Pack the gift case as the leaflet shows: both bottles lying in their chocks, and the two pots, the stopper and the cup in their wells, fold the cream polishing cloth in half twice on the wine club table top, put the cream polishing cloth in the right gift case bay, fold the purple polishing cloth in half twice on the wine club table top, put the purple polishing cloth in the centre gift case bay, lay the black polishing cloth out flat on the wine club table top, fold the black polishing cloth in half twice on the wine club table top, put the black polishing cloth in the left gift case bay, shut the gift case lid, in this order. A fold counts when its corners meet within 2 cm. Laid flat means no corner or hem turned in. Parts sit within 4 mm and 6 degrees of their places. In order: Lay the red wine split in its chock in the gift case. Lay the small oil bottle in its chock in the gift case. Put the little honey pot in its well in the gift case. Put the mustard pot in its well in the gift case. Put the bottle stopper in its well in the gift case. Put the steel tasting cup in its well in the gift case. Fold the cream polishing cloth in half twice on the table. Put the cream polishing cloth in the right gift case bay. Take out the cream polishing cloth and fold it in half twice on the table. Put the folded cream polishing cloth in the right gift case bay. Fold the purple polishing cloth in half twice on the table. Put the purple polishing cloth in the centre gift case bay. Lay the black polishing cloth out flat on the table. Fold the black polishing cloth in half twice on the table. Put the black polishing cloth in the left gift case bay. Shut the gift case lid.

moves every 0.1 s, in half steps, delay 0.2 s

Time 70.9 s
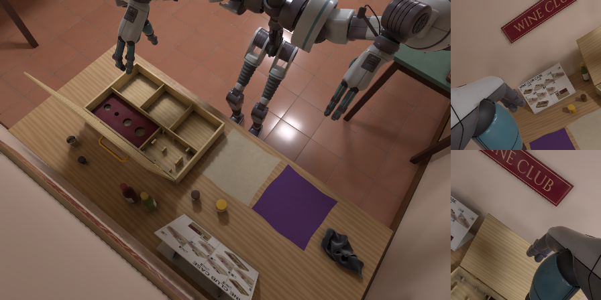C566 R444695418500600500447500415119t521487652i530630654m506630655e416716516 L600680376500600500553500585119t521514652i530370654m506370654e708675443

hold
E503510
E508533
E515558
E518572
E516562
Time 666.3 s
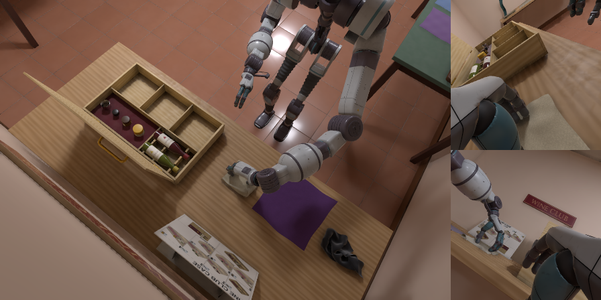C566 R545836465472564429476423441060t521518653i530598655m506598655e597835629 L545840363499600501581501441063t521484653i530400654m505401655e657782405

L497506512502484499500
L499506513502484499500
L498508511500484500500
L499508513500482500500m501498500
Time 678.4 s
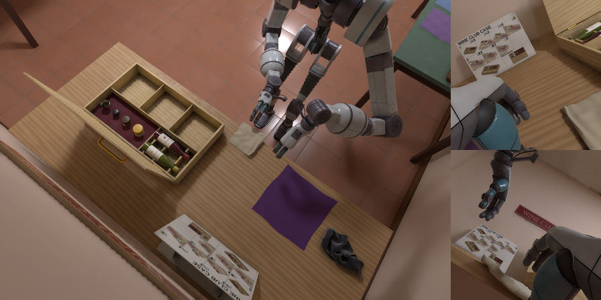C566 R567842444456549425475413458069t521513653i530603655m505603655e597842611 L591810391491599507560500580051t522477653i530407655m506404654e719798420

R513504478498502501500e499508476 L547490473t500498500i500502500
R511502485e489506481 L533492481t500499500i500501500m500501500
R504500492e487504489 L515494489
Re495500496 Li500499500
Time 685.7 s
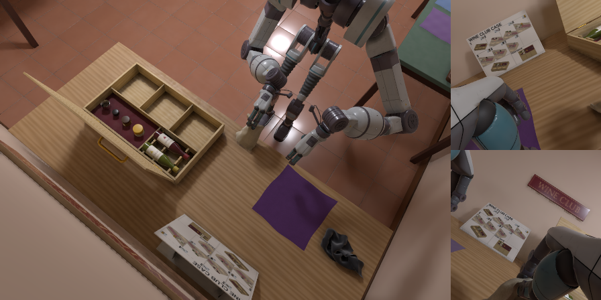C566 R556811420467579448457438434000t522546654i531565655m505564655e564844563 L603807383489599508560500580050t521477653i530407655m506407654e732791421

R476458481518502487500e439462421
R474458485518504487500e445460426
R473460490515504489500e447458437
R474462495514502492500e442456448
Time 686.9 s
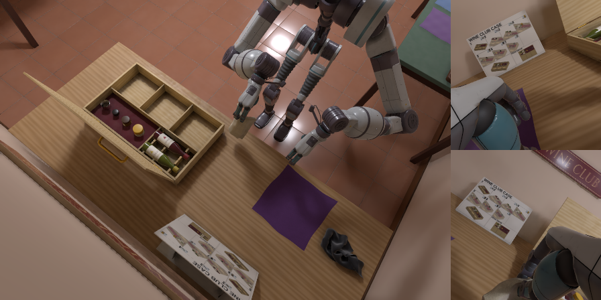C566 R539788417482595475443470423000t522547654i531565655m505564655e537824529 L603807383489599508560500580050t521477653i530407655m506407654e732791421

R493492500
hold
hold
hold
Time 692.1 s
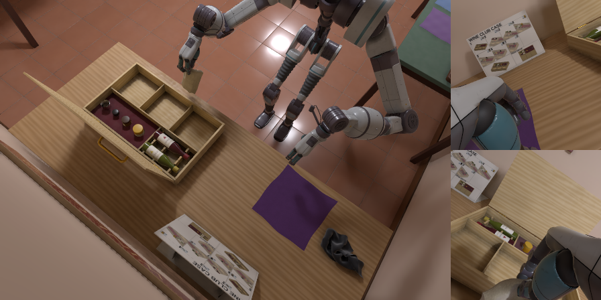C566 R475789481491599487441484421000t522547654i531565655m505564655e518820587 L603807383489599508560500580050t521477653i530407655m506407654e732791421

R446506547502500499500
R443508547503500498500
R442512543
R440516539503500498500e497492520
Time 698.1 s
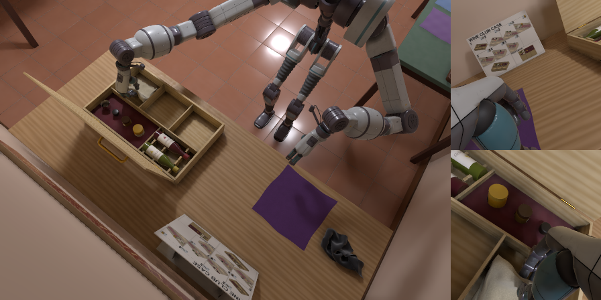C566 R407824471525591533445541427019t522540652i530578654m506579654e491781544 L603807383489599508560500580050t521477653i530407655m506407654e732791421

Ri500498500
hold
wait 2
R502482503498500501500t500498501i500502500m500503501
R504460505m500504501
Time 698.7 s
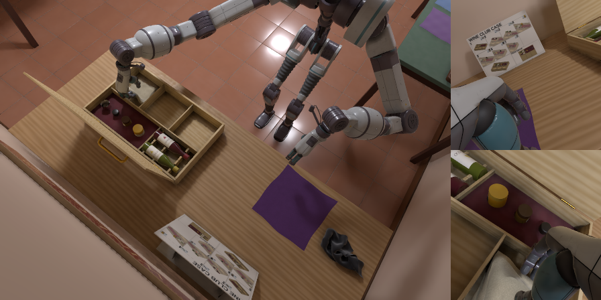C566 R407824471525591533445541427030t522533653i530583655m506583654e491781544 L603807383489599508560500580050t521477653i530407655m506407654e732791421

R510440510497500502500t500495500i500505500m500505500
R519434513497500502500t500499500i500501500m500501500
R533436521495500504500t500496500i500503500m500502500
R545440527495500504500t500499500i500501500m500500499
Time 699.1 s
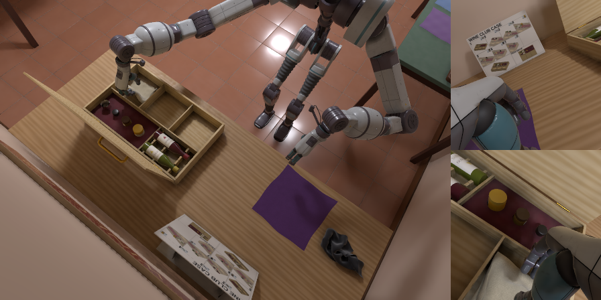C566 R408817472524592531445539426035t522530654i530586655m506587655e490781547 L603807383489599508560500580050t521477653i530407655m506407654e732791421

R555448531494500505500t500496500i500504500m500504500
R558454532492500503500t500500499i500500499m500501500
R548464524494500502500t500497500i500503500m500503500
R532476516t500496500i500504500m500503500
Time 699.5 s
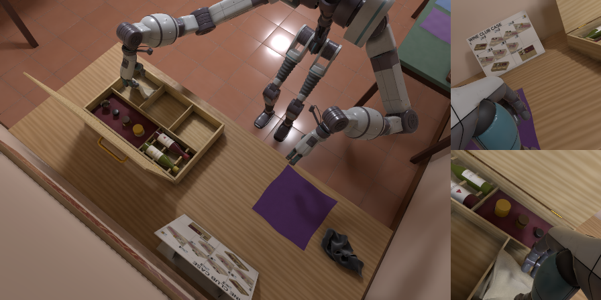C566 R416805477520594528443534425041t521528653i530588655m506588654e491786557 L603807383489599508560500580050t521477653i530407655m506407654e732791421

R515488507499500498500
hold
Rm500501500
hold
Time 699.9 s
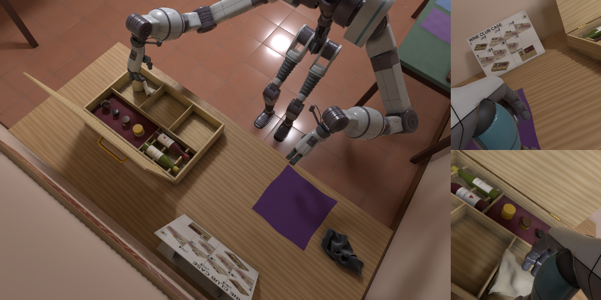C566 R423799480518595525443530424048t521524653i530593655m506592655e492790564 L603807383489599508560500580050t521477653i530407655m506407654e732791421

hold
hold
hold
hold
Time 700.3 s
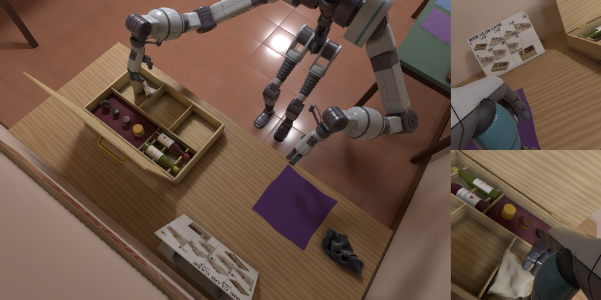C566 R423800480518595525443531424050t521523653i530593655m506593655e492790564 L603807383489599508560500580050t521477653i530407655m506407654e732791421

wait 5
R495500504
R486502508
R478502511500502500500
R475504511
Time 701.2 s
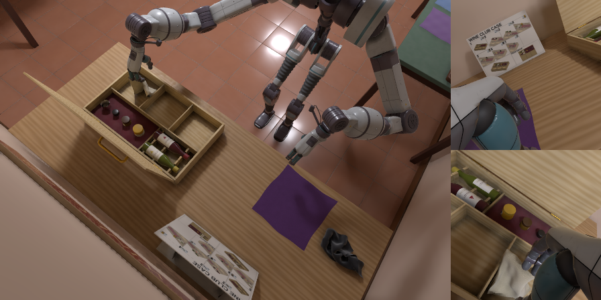C566 R423800481518595525443531424050t521523653i530593655m506593655e492790564 L603807383489599508560500580050t521477653i530407655m506407654e732791421

R476508508502500499500
R478510507
R480514500
R482518496
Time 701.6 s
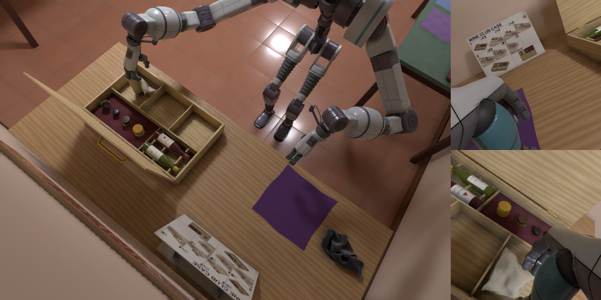C566 R418801483519595525443531424050t521523653i530593655m506593655e491788564 L603807383489599508560500580050t521477653i530407655m506407654e732791421

R484520492
R483520490
R485520489
R485522489
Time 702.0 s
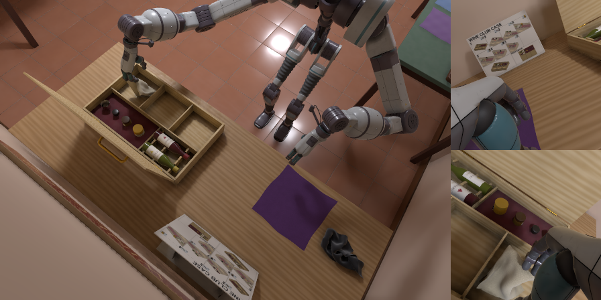C566 R414804482520595525443532424050t521523653i530593655m506593655e491787562 L603807383489599508560500580050t521477653i530407655m506407654e732791421

R486524491498502501500
R488524491497502502500
R491524492497500502500
R492524493495500504500
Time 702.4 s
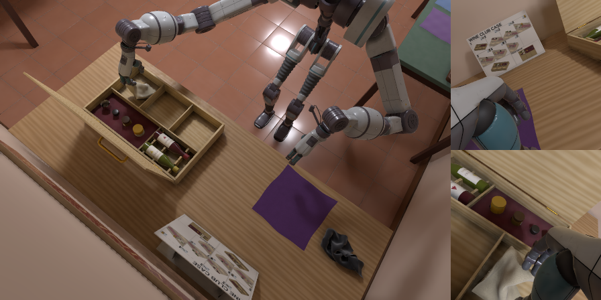C566 R411808480520595525443532424050t521523653i530593655m506593655e491787559 L603807383489599508560500580050t521477653i530407655m506407654e732791421

R492526493495500504500
R494526492496500505500
R495520494
R496512495
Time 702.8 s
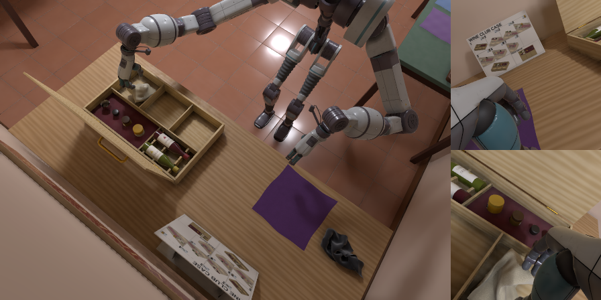C566 R409814478518596522442529424050t521523653i530593655m506593655e492789559 L603807383489599508560500580050t521477653i530407655m506407654e732791421

R499506498498500501500
hold
hold
hold
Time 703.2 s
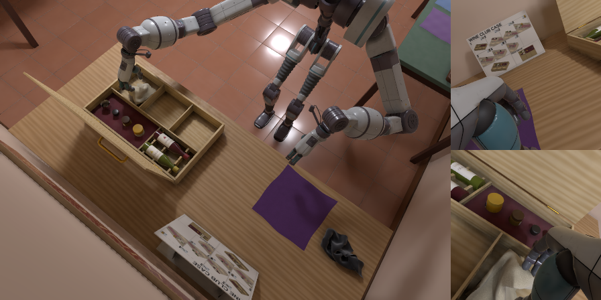C566 R409817477516596521441527424050t521523653i530593655m506593655e493790559 L603807383489599508560500580050t521477653i530407655m506407654e732791421

hold
R503492500
R504484502502500499500
R505474504503498498500
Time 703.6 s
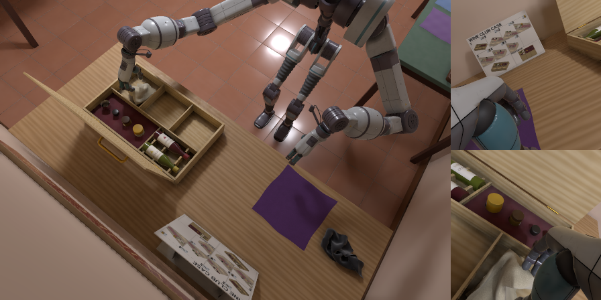C566 R409817477516596521441526423050t521523653i530593655m506593655e493790559 L603807383489599508560500580050t521477653i530407655m506407654e732791421

R508472504505498496500
R508468504
R508468507502500496500
R507468510504500495500
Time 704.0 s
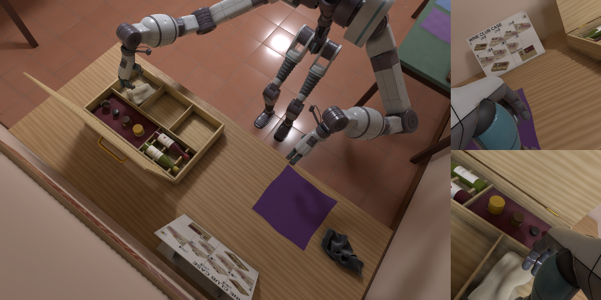C566 R410811478517596523442529424050t521523653i530593655m506593655e492788559 L603807383489599508560500580050t521477653i530407655m506407654e732791421

R511472512505500496500
R512474513505500496500
R512474516505500496500
R510474517505500496500
